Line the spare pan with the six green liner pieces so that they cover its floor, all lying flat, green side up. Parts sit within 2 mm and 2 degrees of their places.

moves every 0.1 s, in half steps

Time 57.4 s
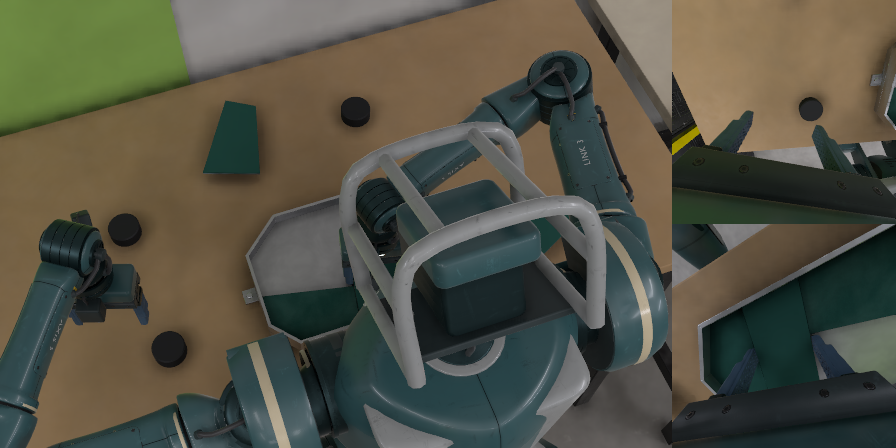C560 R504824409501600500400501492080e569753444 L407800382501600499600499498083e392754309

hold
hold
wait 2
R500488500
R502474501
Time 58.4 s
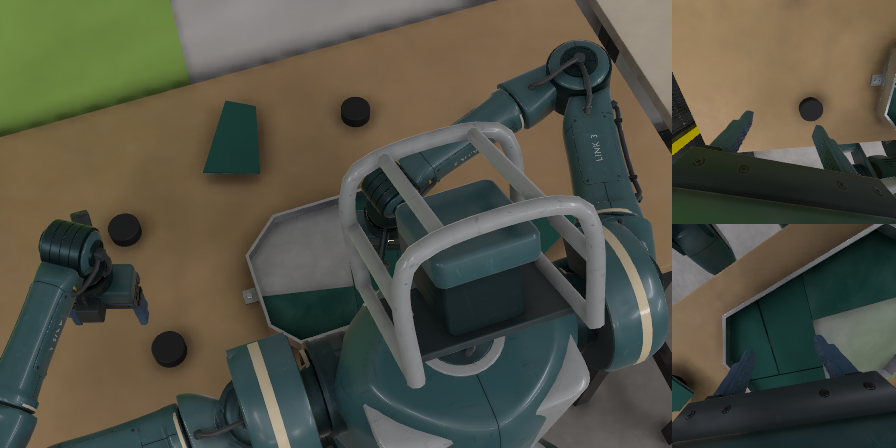C560 R509813410501600500400501499081e576747444 L407800382501600499600499498083e392754309

R609448530500544500500e631464478
R622456531500550500500e647476462
R629476532499554497500e655496446
R629492532499554497500e651510430
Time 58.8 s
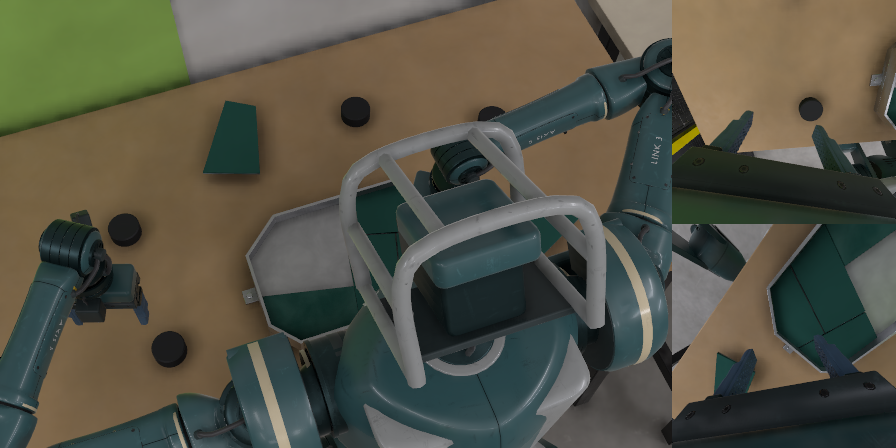C560 R533805417501600500406501533081e606742437 L407800382501600500600499498083e392754309

R628502534498552499500e647522412
R627506536500552500500
R619516533501550498500
R603520529499544497500
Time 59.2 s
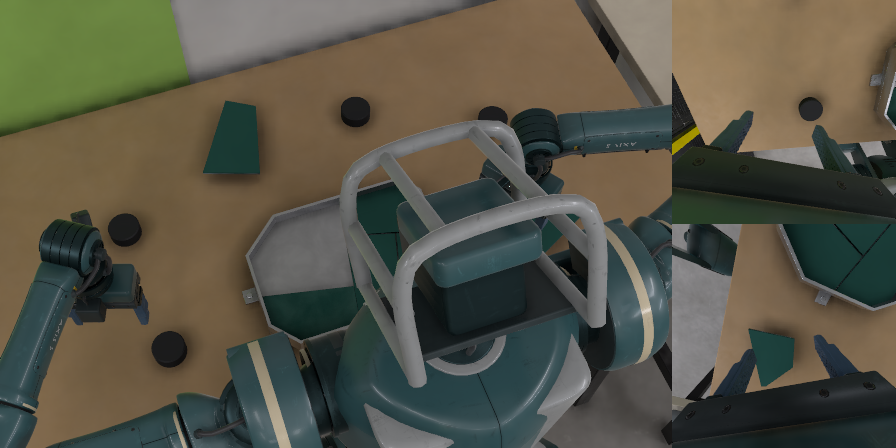C560 R559806424500600500424500565081e635748417 L407800382501600499600499498083e392754309

R572522523499530497500
R541524516501516498500
R518520508501506498500
R507514504
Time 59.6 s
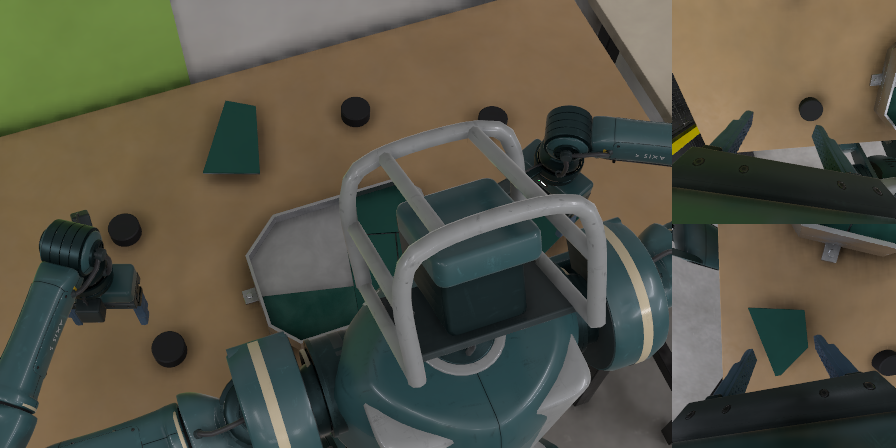C560 R569810428501600499435501576081e642751407 L407800382501600499600499498083e392754309

R502510501
hold
hold
hold
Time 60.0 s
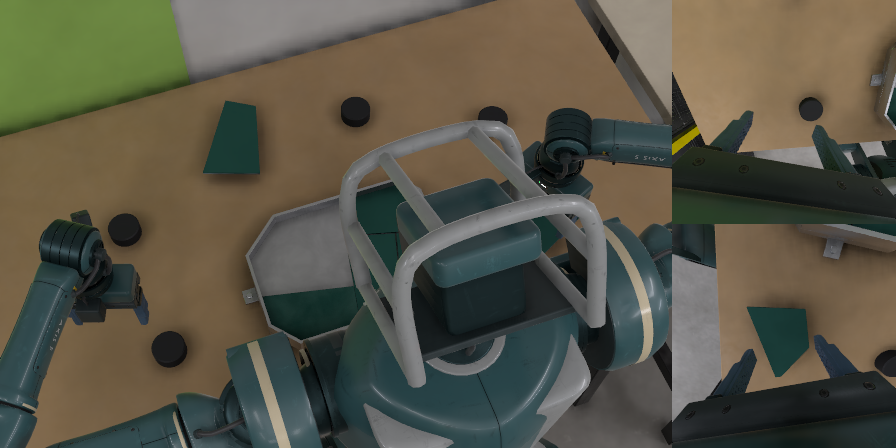C560 R569811428501600500435501576081e642751407 L407800382501600499600499498083e392754309

R504506502500500500514
R507516504
R509526505
R511532506
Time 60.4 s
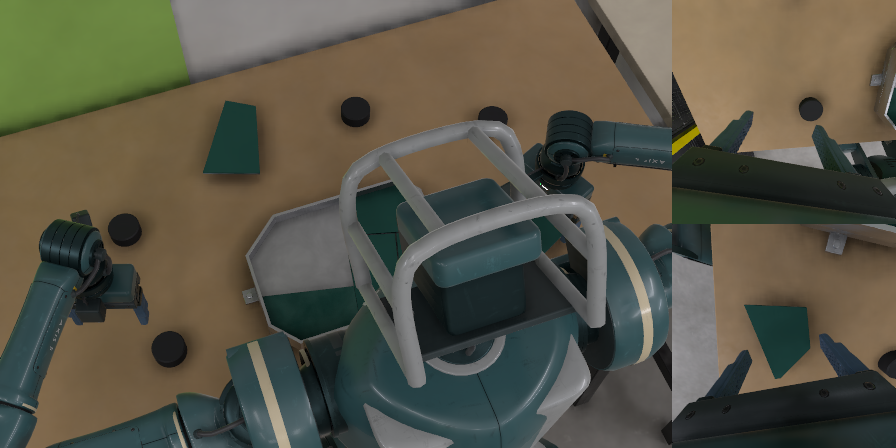C560 R570814429501600499435501576095e642752406 L407800382501600499600499498083e392754309

R506534506
R503532504
R499524502
R499516502
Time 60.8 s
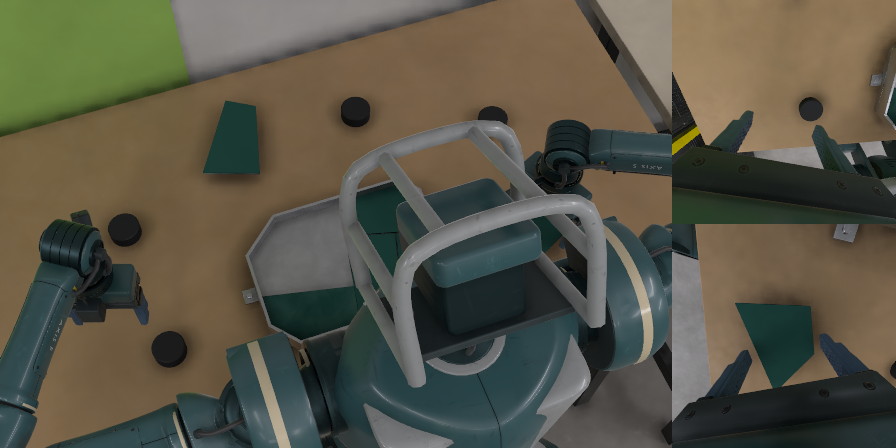C560 R571821430501600499435501576095e642753406 L407800382501600499600499498083e392754309

R499508502
R500504500
hold
hold
hold
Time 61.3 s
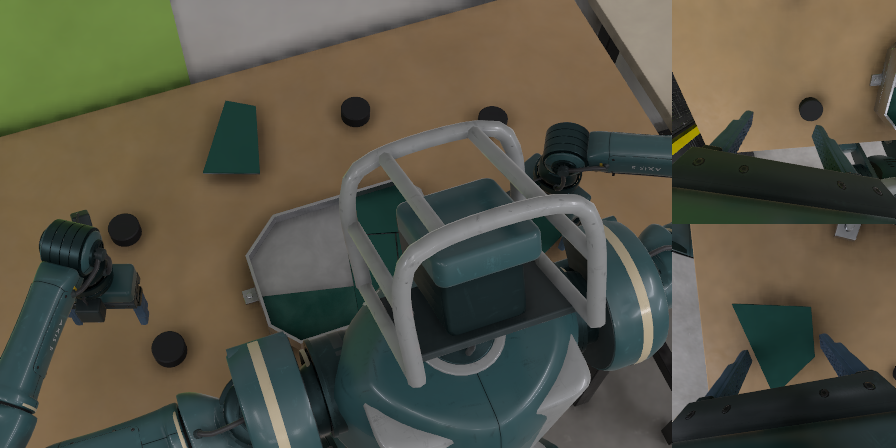C560 R571822430501600500435501576095e642754407 L407800382501600499600499498083e392754309

R500500500500500500482
hold
hold
hold
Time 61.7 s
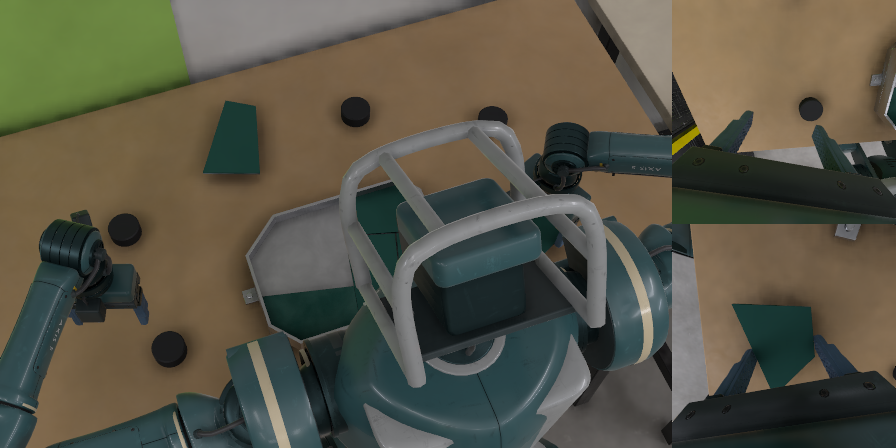C560 R571822430501600500435501576080e642754407 L407800382501600499600499498083e392754309

hold
hold
R500500500500500500496
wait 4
R500490500
R497478501
R487464499500496500500
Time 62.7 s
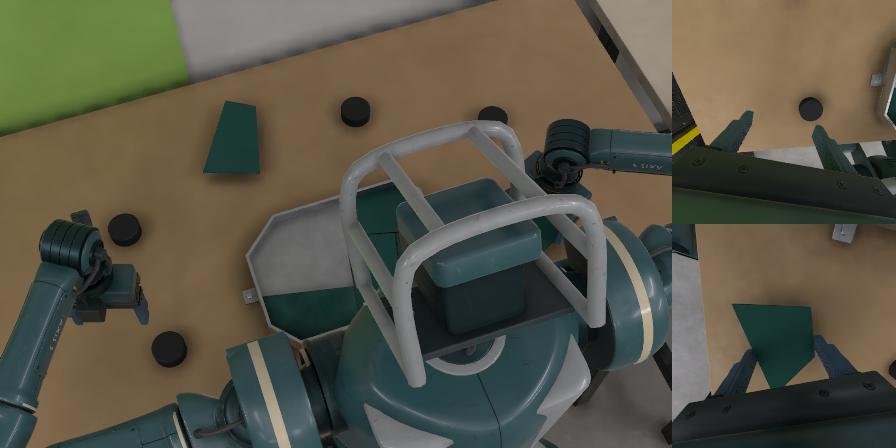C560 R571820430501600499435501576080e642753406 L407800382501600499600499498083e392754309

R472456496500492500500
R443458491500482500500
R416468490500472500500e437474582
R389484489498460499500e404470607
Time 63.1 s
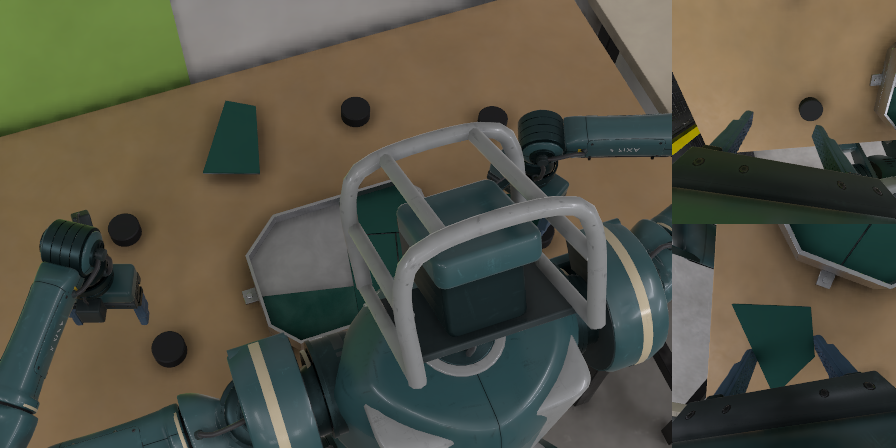C560 R557812428502600500424501565080e635750417 L407800382501600499600499498083e392754309

R370496488500452500500e376474612
R353500481499448502500e350482607
R348500478499448502500e334488586
R342494479499448502500
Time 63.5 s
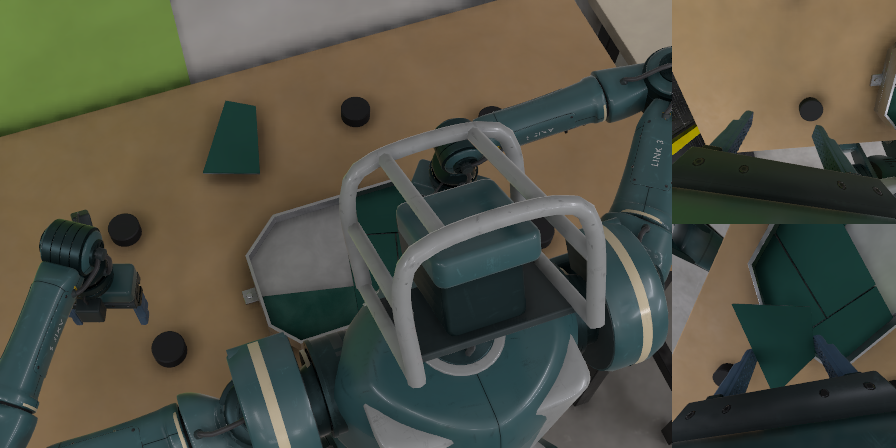C560 R531811424502600500407502537080e605745438 L407800382501600499600499498083e392754309

R342492484499448502500
R342492484501448503500
R341494481501448503500
R341502481501448503500
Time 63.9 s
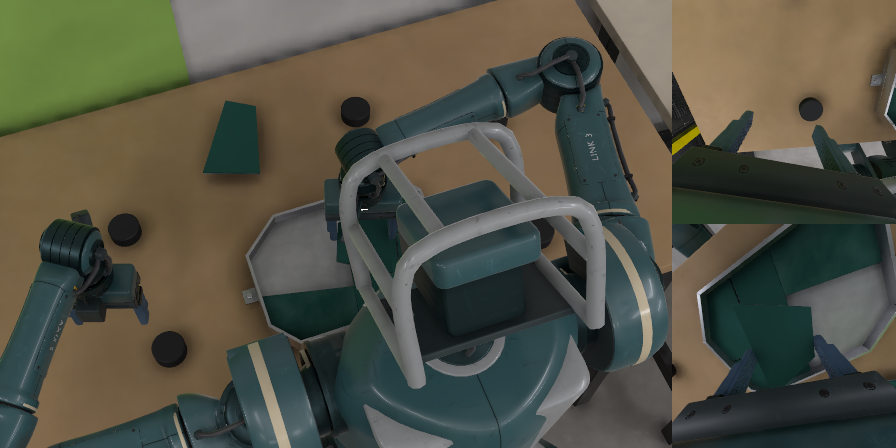C560 R495810419502600501400502495080e570746444 L407800382501600499600499498083e392754309

R348512482499450502500e354514474
R371522486499458502500
R400526491501466503500
R436528499501478503500
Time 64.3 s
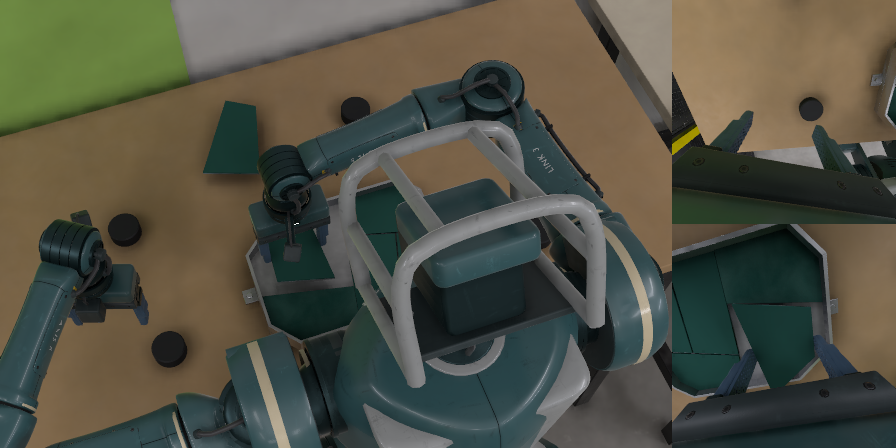C560 R470814416502600501405502467080e544749438 L407800382501600499600499498083e392754309

R466526504501488503500
R487522507
R497516505
R501510503500500500500
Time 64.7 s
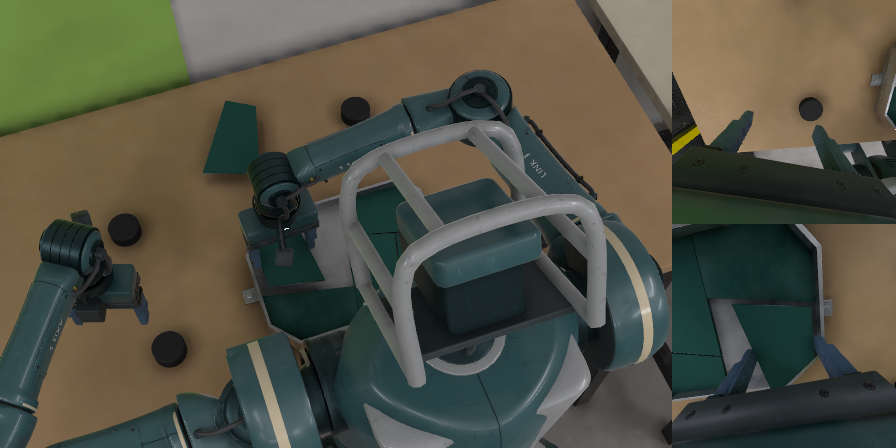C560 R467818417501600501407501465080e540752436 L407800382501600499600499498083e392754309

hold
R502502501
hold
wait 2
R501504503
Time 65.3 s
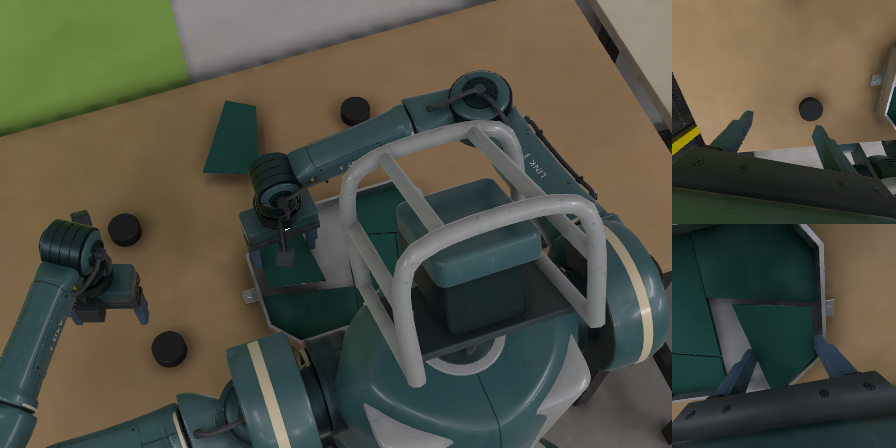C560 R468819417501600501407501464080e540753436 L407800382501600499600499498083e392754309

R503510504
R503516504
R504520502
R502522501
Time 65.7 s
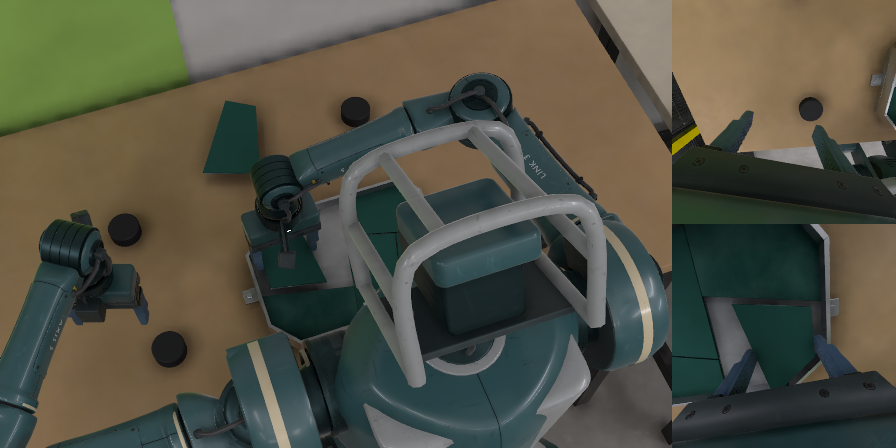C560 R468822417501600501407501465080e541754436 L407800382501600499600499498083e392754309

R502520501
R501514498
R501510498
hold
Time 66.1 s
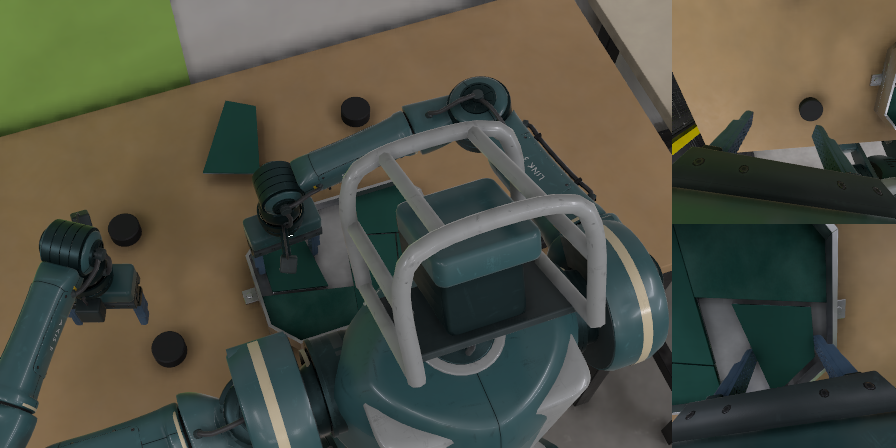C560 R468825417501600501407501464080e540756436 L407800382501600499600499498083e392754309

R501502498
hold
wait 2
R500502500500500500514
R500502500500500500506
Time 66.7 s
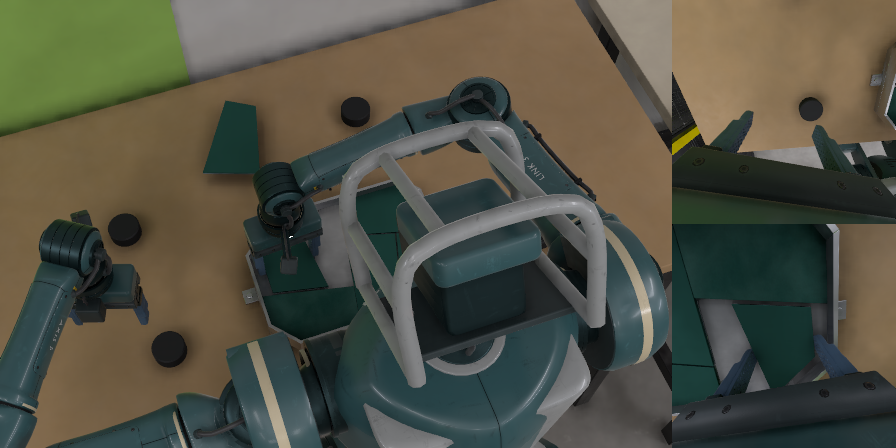C560 R469825417501600501407501464085e541756436 L407800382501600499600499498083e392754309

hold
hold
R500498500499500506500
R497490501495500518500
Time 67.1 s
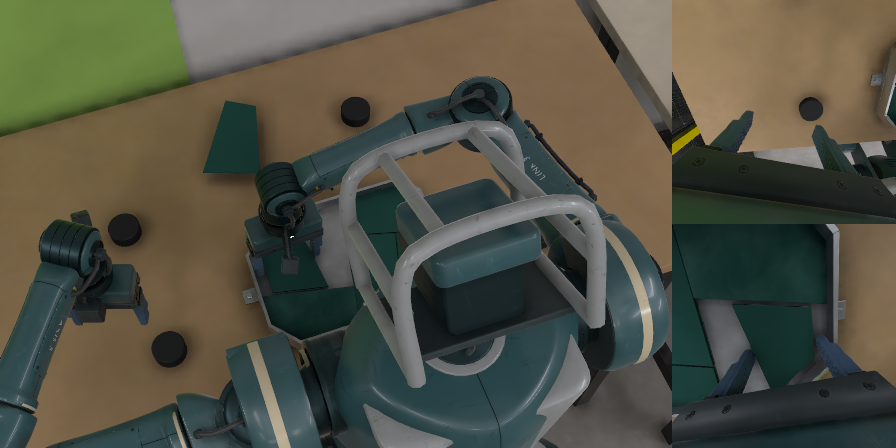C560 R469825417498600500407498464086e541756436 L407800382501600499600499498083e392754309

R498486499490498526500
R504486497488498530500
R506488494489496524500
R503494490495492513500
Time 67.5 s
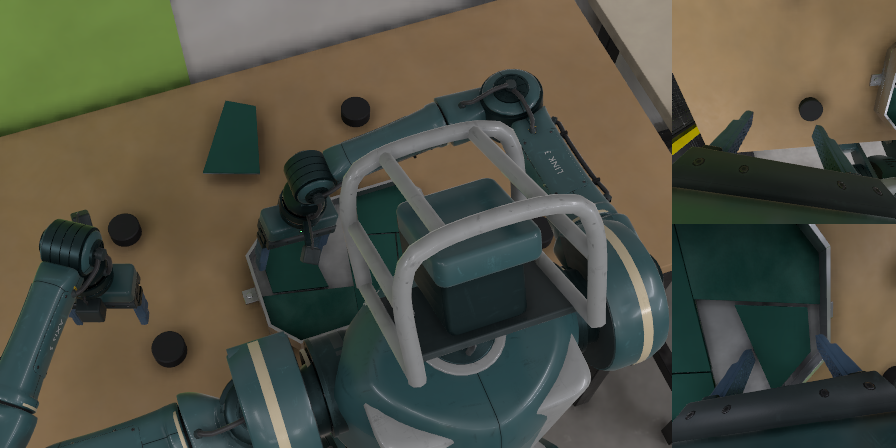C560 R469822416480598493410479463086e552758441 L407800382501600499600499498083e392754309

R499500490498490504500
R494500494
R487500495
R482500495
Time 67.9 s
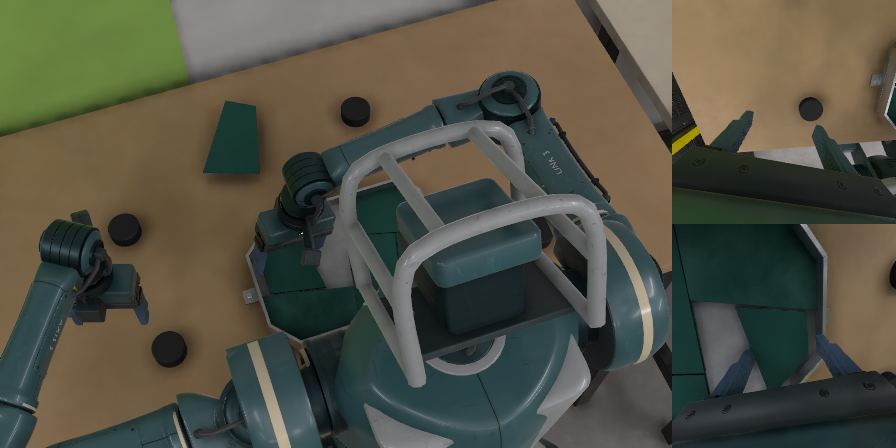C560 R468822415480598492411478460086e552759440 L407800382501600499600499498083e392754309

R481500494
R481500497
R485500498
R489500499
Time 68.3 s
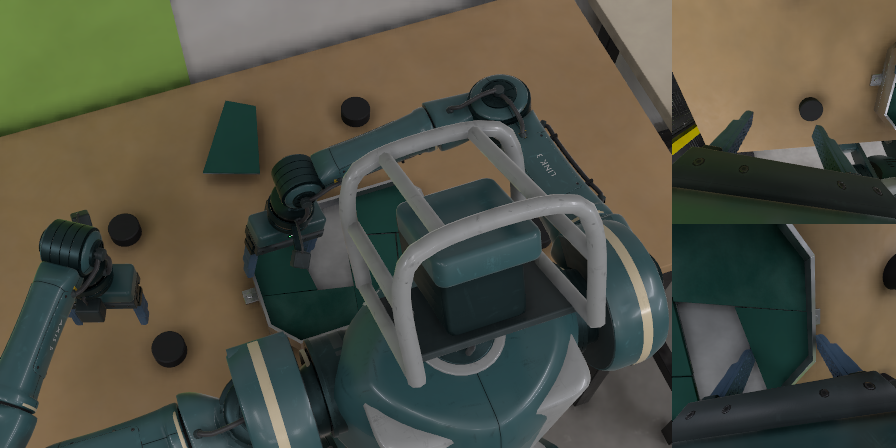C560 R465822414480598492411479460086e548759439 L407800382501600499600499498083e392754309

hold
R494498499
hold
hold
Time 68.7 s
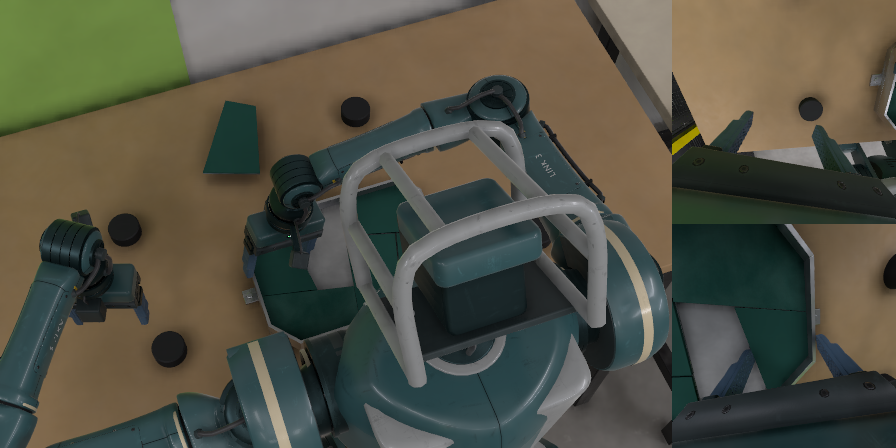C560 R464822414481598492411479460087e547759439 L407800382501600499600499498083e392754309

R499494502 L500500500500500500511
R501490503
R504482502
R504474502 L499500502
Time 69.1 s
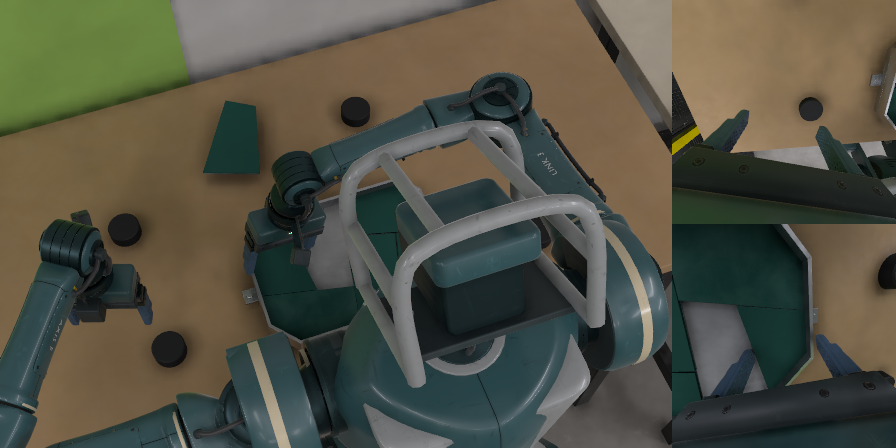C560 R465819414480598492411478460086e548758439 L407800382501600499600499498094e392754309

R507462504 L505500512
R515450506501500498500 L512500527
R540440515 L524498556
R569438524502500496500 L533498585
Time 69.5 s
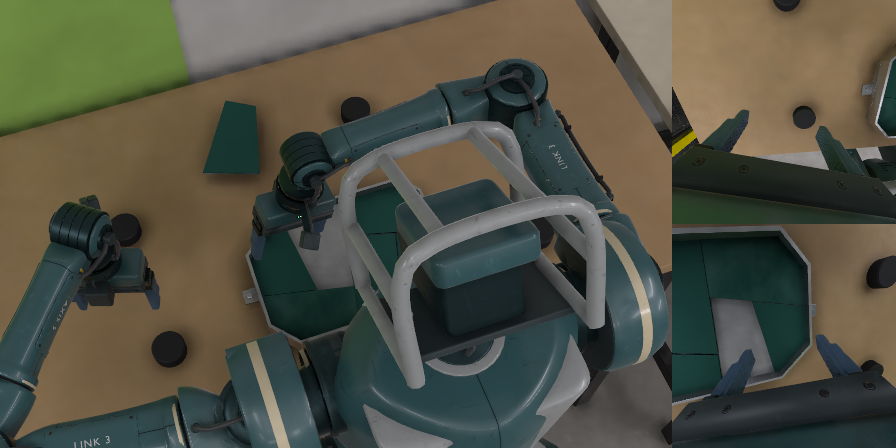C560 R470809417481598493411479460086e552753441 L411800390501600499600499498094e390751316

R604438535502500492500 L546498612500502500500
R631444540503500490500 L555498628e502458645
R642456544503500490500 L559498638500502500500e519460652
R646470546503500490500e635476495 L560498640502502501500e534468649
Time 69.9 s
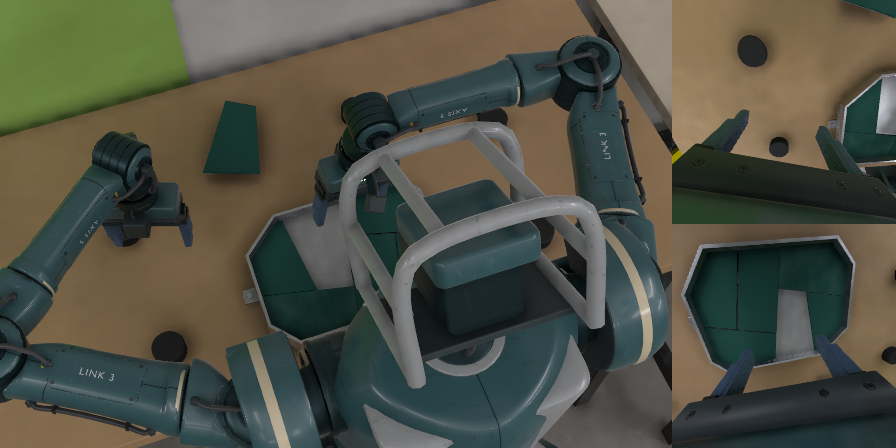C560 R497798425486599495410485460086e575745444 L422800417501600498600499497094e390743345

R647486544503500490500 L561500638502504501500e547478642
R650496544504500489500 L562502637e560486636
R651506545502500488500 L560504636e572496626
R653508546502500488500 L556506638503502499500e584504622
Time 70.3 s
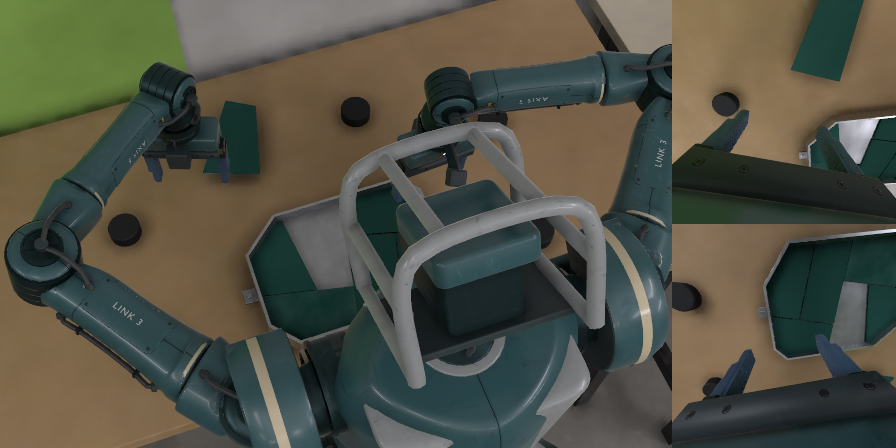C560 R527797434493600498409492459086e604744438 L434800446501600498600499495094e402740374

R649506541503500490500 L553512636
R640504536503500490500 L552522629502504501500
R624504532503500490500 L545530614
R603504529503498490500 L534534596
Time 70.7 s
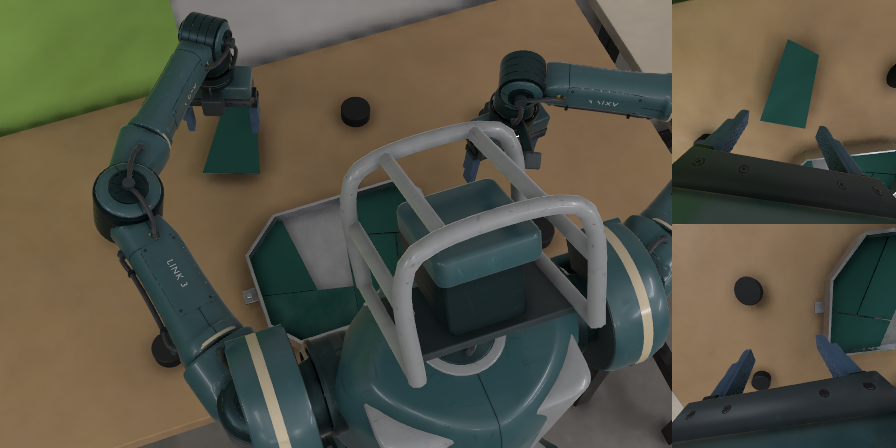C560 R554798442498600500409499459086e627747424 L445805471501600498600499493094e424744397

R570502518 L519534565
R536498509 L509532537
R514498503 L500526516
L499520506
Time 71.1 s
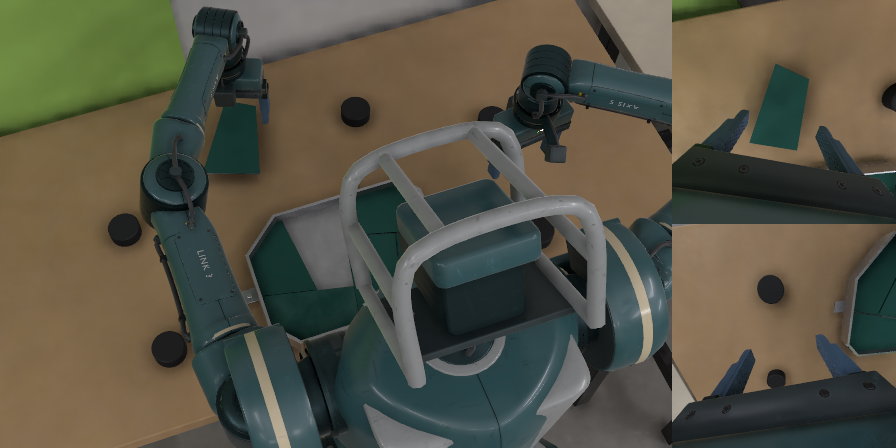C560 R561798444500600501409500458086e633748419 L447811478501600499600499493094e437750404

L498510504
L499506502
hold
L498504499
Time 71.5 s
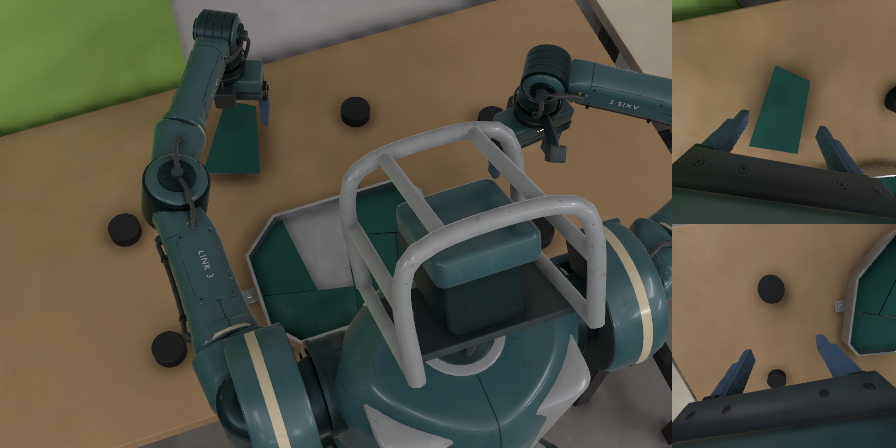C560 R561798444500600501409501459086e633748419 L447812478501600499600499493094e438751404

hold
hold
hold
L498506499
L496514498
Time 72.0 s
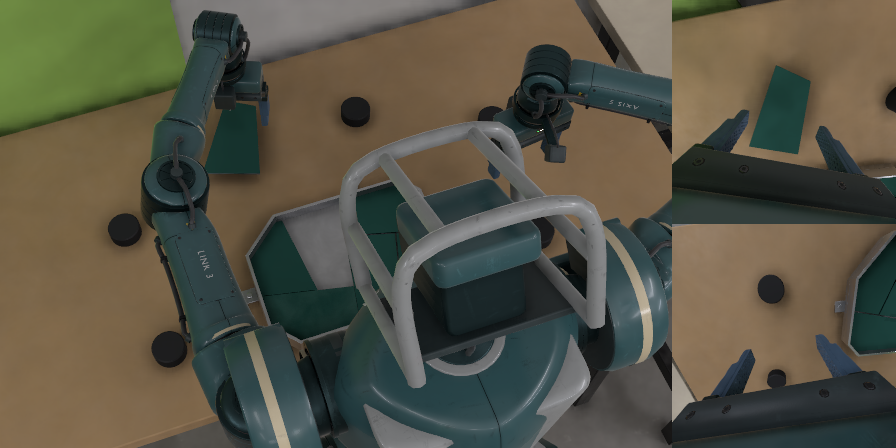C560 R561798444500600501409501459086e633748419 L447813478501600499600499493094e437751404

L497526494
L498532492
L499534493
L502532496
